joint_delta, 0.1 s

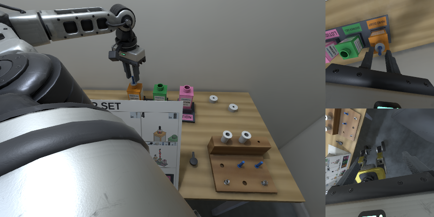R joints 123 51 -81 126 -52 104 -98, 276 -170 404, 0 0 -100, 0 -100 0, 110. L joints 97 102 -102 106 -93 86 25, 297 516 176, -1 0 -100, -35 94 0, 30. Torso joints 485. Base. Head 52 49. Camera 89 61 535, 41 52 -75, 78 -62 0

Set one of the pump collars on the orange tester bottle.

R500501500501500500500500 L505502516503504519500500 B500500500 E499500
